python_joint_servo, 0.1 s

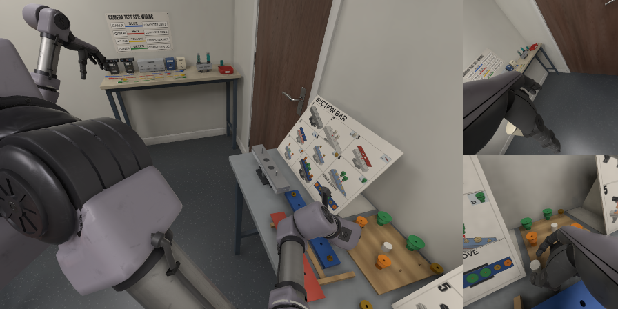R joints -17 42 97 -5 -57 133, 436 -589 34, 64 4 -77, -7 -99 -11, 21, tips 15 21 124, 23 71 126, 5 43 74, -11 40 66, -27 38 59. L joints 48 28 98 29 -108 4, 593 425 346, 0 0 -100, -100 0 0, 96, tips 15 12 123, 26 -105 124, 5 -106 125, -16 -106 122, -40 -102 103. Torso joints 516. Base. Camera -51 -409 623, 74 27 -62, 35 -94 1
right.servo_j([-0.291, 0.733, 1.691, -0.096, -0.989, 2.327])
right.gripper.move(0.021)
right.move_thumb(0.015, 0.021, 0.124)
right.move_index(0.023, 0.071, 0.126)
right.move_middle(0.005, 0.043, 0.074)
right.move_ring(-0.011, 0.040, 0.066)
right.move_little(-0.027, 0.038, 0.059)
left.servo_j([0.844, 0.487, 1.712, 0.504, -1.894, 0.069])
left.gripper.move(0.096)
left.move_thumb(0.015, 0.012, 0.123)
left.move_index(0.026, -0.105, 0.124)
left.move_middle(0.005, -0.106, 0.125)
left.move_ring(-0.016, -0.106, 0.122)
left.move_little(-0.040, -0.102, 0.103)
torso.move(0.516)
base.move(0.000, 0.000, 0.000)

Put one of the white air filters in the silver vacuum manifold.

right.servo_j([-0.270, 0.710, 1.667, -0.110, -0.981, 2.307])
right.move_thumb(0.016, 0.022, 0.124)
right.move_ring(-0.011, 0.041, 0.066)
left.servo_j([0.844, 0.487, 1.712, 0.505, -1.893, 0.070])
